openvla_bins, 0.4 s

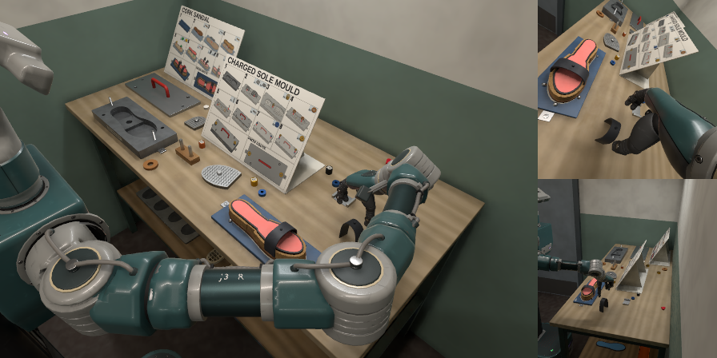R 208 74 872, 1 74 67, -51 -57 64, 74, tips 15 3 125, 24 93 126, 6 91 125, -10 40 66, -21 39 60. Base. Camera 772, -1 -74 -68

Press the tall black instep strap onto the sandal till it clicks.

130 136 136 129 125 126 201 128 128 128 128 128 128 128 128 128 128 128 128 128 128 128 128 128 128
